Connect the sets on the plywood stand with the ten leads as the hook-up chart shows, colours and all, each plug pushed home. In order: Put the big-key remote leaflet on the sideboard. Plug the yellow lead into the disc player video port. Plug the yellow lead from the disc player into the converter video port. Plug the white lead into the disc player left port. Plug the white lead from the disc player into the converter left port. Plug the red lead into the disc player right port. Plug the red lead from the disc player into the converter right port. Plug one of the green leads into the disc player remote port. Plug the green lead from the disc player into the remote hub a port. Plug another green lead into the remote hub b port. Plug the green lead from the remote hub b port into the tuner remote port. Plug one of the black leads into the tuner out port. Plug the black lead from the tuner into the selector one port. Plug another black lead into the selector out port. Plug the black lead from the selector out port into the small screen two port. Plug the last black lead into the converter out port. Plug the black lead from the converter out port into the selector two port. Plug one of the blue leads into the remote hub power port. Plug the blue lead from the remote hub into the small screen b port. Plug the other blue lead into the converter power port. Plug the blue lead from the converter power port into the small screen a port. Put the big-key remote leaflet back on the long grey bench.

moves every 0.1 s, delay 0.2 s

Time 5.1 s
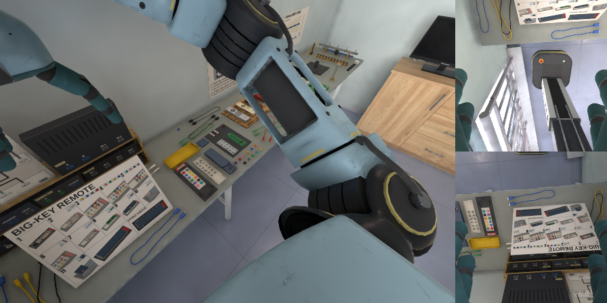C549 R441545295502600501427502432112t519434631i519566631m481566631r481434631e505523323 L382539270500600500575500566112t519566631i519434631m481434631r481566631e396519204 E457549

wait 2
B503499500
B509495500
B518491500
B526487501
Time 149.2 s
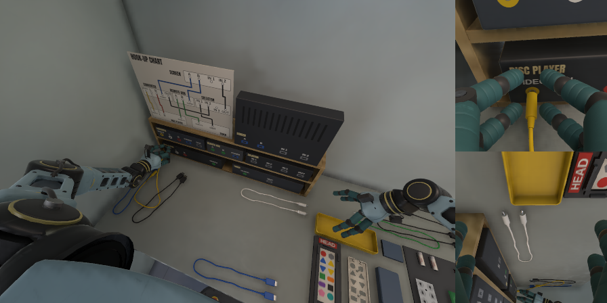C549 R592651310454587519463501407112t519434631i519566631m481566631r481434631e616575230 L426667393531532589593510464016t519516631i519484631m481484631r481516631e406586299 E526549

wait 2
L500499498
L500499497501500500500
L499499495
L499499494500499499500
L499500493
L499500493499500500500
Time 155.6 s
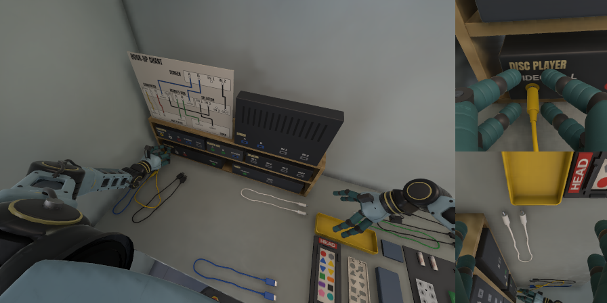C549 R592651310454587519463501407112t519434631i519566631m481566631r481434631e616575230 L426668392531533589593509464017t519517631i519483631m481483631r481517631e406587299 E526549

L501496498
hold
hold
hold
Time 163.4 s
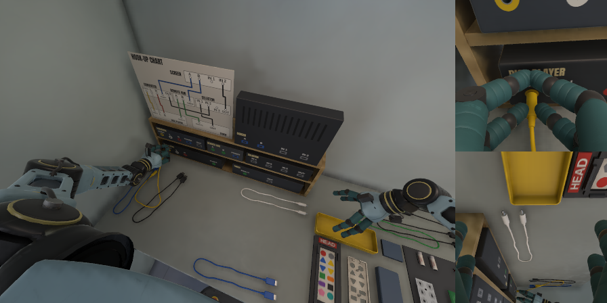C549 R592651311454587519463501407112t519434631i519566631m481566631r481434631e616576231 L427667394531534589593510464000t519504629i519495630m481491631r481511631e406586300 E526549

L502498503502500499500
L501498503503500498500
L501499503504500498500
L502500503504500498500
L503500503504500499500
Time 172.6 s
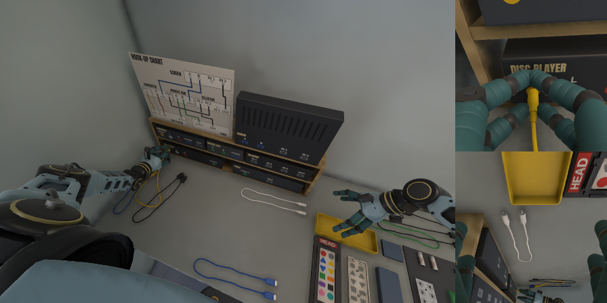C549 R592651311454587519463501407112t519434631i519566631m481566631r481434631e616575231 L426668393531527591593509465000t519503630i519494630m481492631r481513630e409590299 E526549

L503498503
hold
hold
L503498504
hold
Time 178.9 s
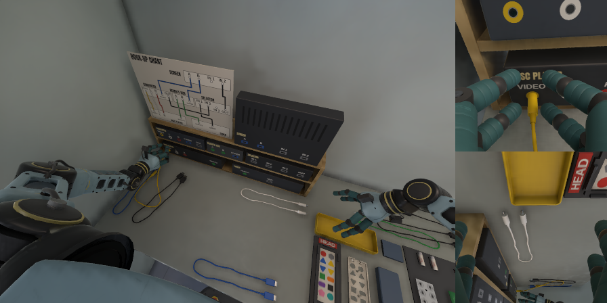C549 R592651310454587519463501407112t519434631i519566631m481566631r481434631e616575230 L425662390531526591593510465019t518517631i519482631m481482631r481518631e402584297 E526549

L492490474499498499500
L492495472498497499500
L492497471498496499500
L492498470498496498500
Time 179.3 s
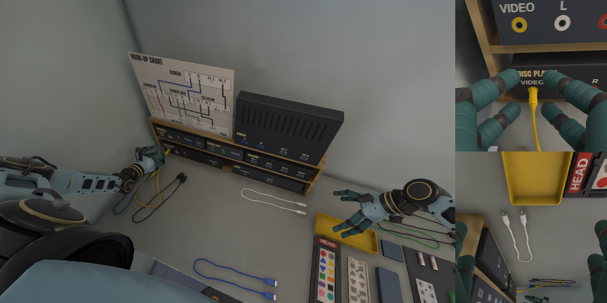C549 R592651311454587519463501407112t519434631i519566631m481566631r481434631e616575230 L423659382529527592594509467019t518518631i519482631m481482631r481518631e396577294 E526549

L492499469498495498500
L492500467498495498500
L492502465498495498500
L492504462498495498500
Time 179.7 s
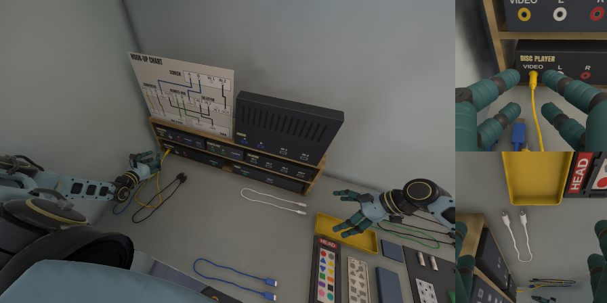C549 R592651311454587519463501407112t519434631i519566631m481566631r481434631e616575230 L420658374526529592596506471019t518518631i519482631m481482631r481518631e393573292 E526549

L491506462498496498500
L493506466499496499500
L495506472499497499500
L498504481
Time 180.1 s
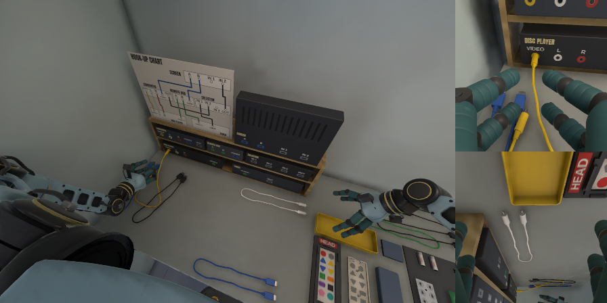C549 R592651311454587519463501407112t519434631i519566631m481566631r481434631e616575230 L418660362522531593597503476019t518518631i519482631m481482631r481518631e391570290 E526549

hold
hold
hold
hold
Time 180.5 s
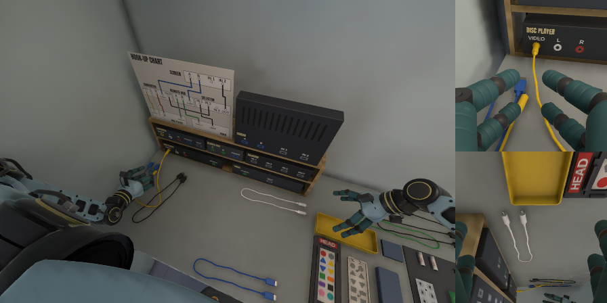C549 R592651311454587519463501407112t519434631i519566631m481566631r481434631e616575231 L417661357520531593598503478019t518518631i519482631m481482631r481518631e390570289 E526549

L499501502
L498504506500501500500t500501500
L497508512500503500500
L496511517500504500500
L496514519500505500500
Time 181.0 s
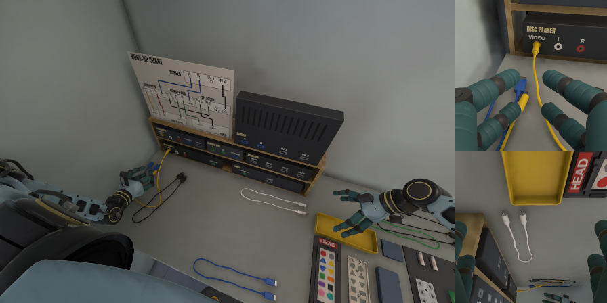C549 R592651311454587519463501407112t519434631i519566631m481566631r481434631e616575231 L416662358520531593597503478020t518518631i519482631m481482631r481518631e391570289 E526549

L496514519500504500500
L496513516500504500500
L497510513
L498506508
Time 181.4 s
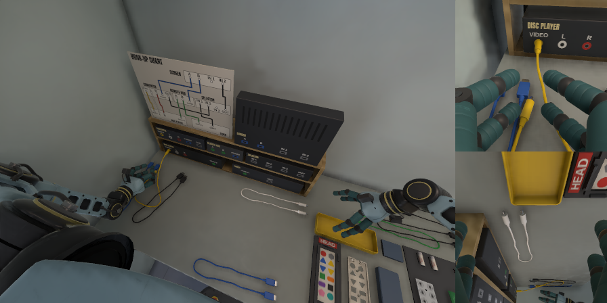C549 R592651311454587519463501407112t519434631i519566631m481566631r481434631e616575230 L415667364525531592596502473020t518518631i519482631m481482631r481518631e393576290 E526549

hold
hold
hold
hold
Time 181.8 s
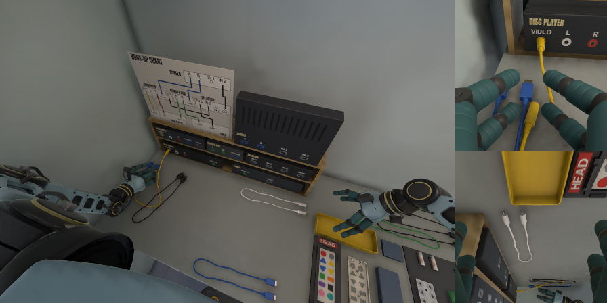C549 R592651311454587519463501407112t519434631i519566631m481566631r481434631e616575230 L415669367527531591596502471020t518518631i519482631m481482631r481518631e395579290 E526549

hold
L500501499
L500502499500501500500
L500504499
L501505499
L501506500
L501506499
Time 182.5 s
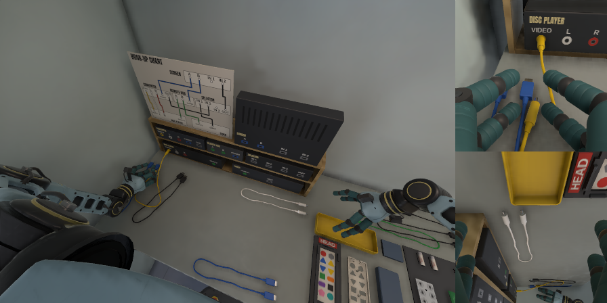C549 R592651311454587519463501407112t519434631i519566631m481566631r481434631e616575230 L415670367527531591596502471020t518518631i519482631m481482631r481518631e395580290 E526549

L501506499
L501505499
L502504499
hold
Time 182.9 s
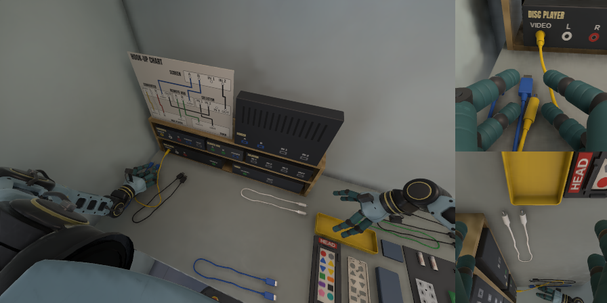C549 R592651311454587519463501407112t519434631i519566631m481566631r481434631e616575230 L415672367528531591595502470020t518518631i519482631m481482631r481518631e397583290 E526549

L503501499
L505501498
L507501497
L507501496
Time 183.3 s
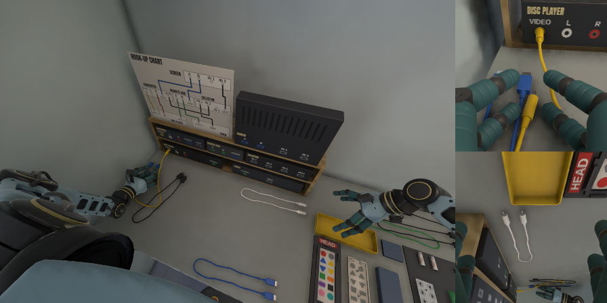C549 R592651311454587519463501407112t519434631i519566631m481566631r481434631e616575230 L415673367528531591595502470020t518518631i519482631m481482631r481518631e397584290 E526549

L507501497
L505501497
L504501498
hold
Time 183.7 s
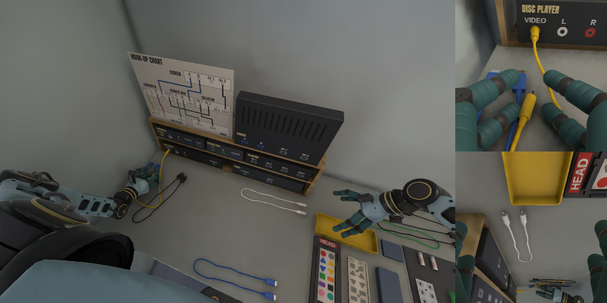C549 R592651311454587519463501407112t519434631i519566631m481566631r481434631e616575230 L417674367527531591595503470020t518518631i519482631m481481631r481518631e397584290 E526549

hold
hold
hold
L501498499500501500500m500503499
L500497498500502500500
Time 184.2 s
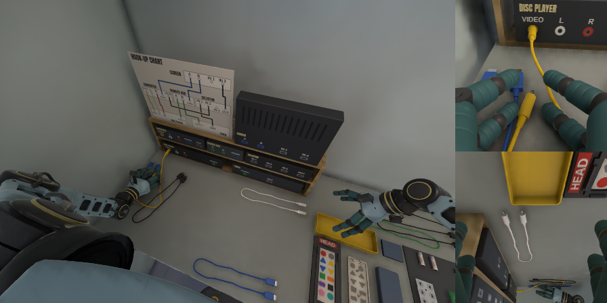C549 R592651311454587519463501407112t519434631i519566631m481566631r481434631e616575231 L418674367527531591595503470020t518518631i519482631m481480631r481518631e398584290 E526549

L500496498500504500500m500504499
L500497497500505500500
L501497497500505500500
L502498497500506500500m500500501
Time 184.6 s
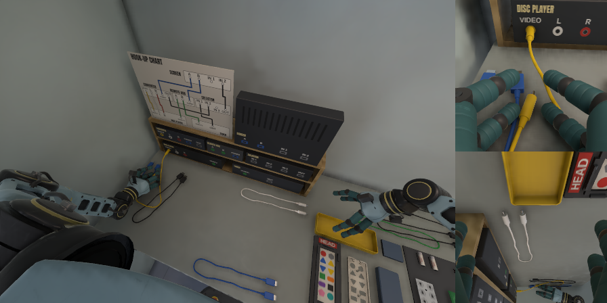C549 R592651311454587519463501407112t519434631i519566631m481566631r481434631e616575230 L418673366530531590595503468020t518518631i519482631m481482631r481518631e397584290 E526549

L504499496500506500500
L505499496500506500500m500499500
L504499496500506500500
L504499497500506500500
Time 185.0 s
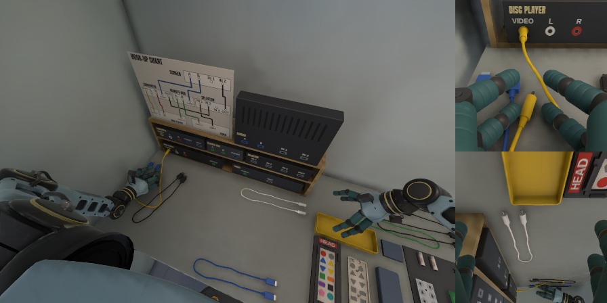C549 R592651311454587519463501407112t519434631i519566631m481566631r481434631e616575230 L419673365535531588592503462020t518518631i519482631m481482631r481518631e397583290 E526549

L503500498
L502501498500503499500
L502502498
L501502498
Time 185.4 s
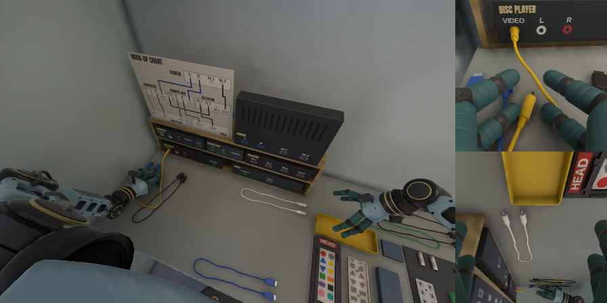C549 R592651311454587519463501407112t519434631i519566631m481566631r481434631e616575230 L420673365540531586590503457020t518518631i519482631m481482631r481518631e397583291 E526549

hold
hold
hold
hold
